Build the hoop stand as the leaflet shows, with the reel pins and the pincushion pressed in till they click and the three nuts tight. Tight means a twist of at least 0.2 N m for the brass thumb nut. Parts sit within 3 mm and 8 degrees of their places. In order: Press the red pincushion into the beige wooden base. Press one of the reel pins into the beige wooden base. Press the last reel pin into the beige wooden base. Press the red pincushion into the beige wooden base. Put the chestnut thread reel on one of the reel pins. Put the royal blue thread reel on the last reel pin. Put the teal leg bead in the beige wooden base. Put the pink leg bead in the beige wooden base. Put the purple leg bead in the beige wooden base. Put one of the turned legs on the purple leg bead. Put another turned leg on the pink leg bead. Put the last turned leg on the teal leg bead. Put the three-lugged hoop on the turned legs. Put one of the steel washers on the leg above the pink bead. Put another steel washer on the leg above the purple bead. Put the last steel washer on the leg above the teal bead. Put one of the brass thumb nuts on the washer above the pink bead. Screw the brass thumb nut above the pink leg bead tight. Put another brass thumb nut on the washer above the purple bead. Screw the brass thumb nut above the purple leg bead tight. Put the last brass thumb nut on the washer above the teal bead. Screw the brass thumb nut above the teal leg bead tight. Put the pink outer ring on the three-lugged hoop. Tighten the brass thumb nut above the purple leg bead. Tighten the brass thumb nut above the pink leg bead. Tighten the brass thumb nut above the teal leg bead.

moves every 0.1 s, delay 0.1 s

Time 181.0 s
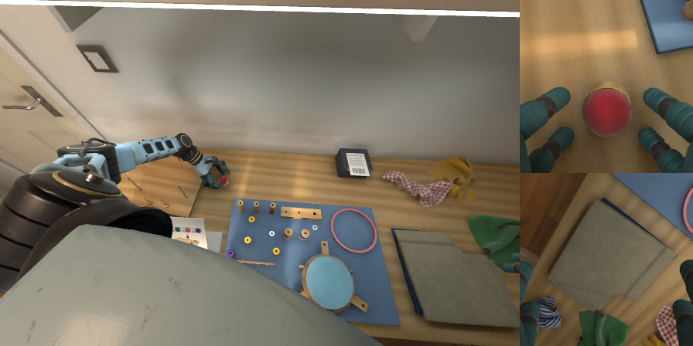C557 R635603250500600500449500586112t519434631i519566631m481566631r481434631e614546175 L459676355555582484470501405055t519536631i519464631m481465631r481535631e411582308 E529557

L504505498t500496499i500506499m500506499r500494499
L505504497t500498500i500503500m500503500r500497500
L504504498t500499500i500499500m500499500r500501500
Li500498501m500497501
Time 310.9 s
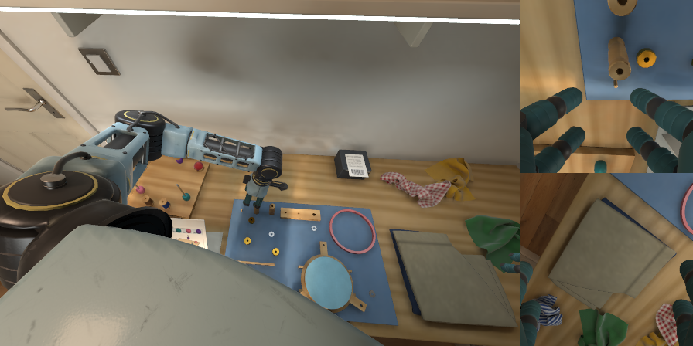C557 R634603250500600500449500586112t519434631i519566631m481566631r481434631e614546175 L492656325473596503487500401037t518526631i519473631m481474631r481526631e434576324 E529557

L504511492
L502507495
L500504498
hold
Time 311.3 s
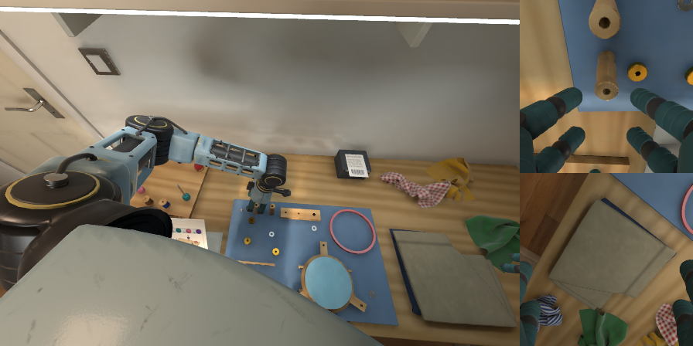C557 R635603250500600500449500586112t519434631i519566631m481566631r481434631e614546175 L494660322473596503487500401037t518526631i519473631m481474631r481526631e438579324 E529557

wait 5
L498500500
hold
hold
hold
L499502499
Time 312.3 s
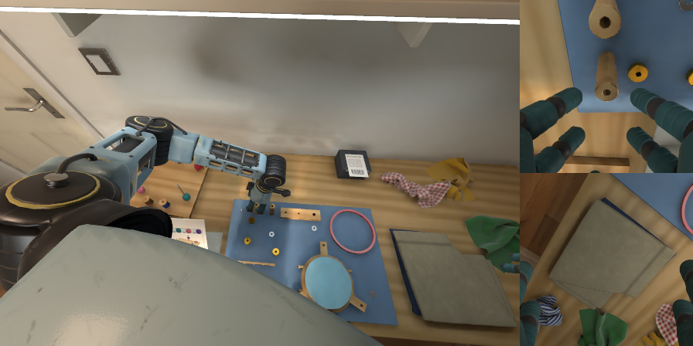C557 R635603250500600500449500586112t519434631i519566631m481566631r481434631e614546175 L494660323473596503487500401037t518526631i519473631m481474631r481526631e438579324 E529557

L500504499
L500508500
L499511500m500501500r500499500
L497515500t500499500i500501500r500499500
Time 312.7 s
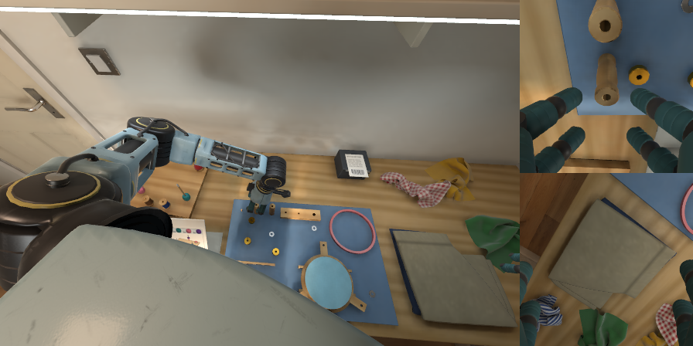C557 R635603250500600500449500586112t519434631i519566631m481566631r481434631e614546175 L494662323473596503487500401037t518526631i519473631m481474631r481526631e438580323 E529557

L496517500t500499500i500500501
L495518500t500496499i500505499m500506499r500494499
L495518500t500498500i500503500m500502500r500499500
L495515500t500497500i500505499m500505499r500495499
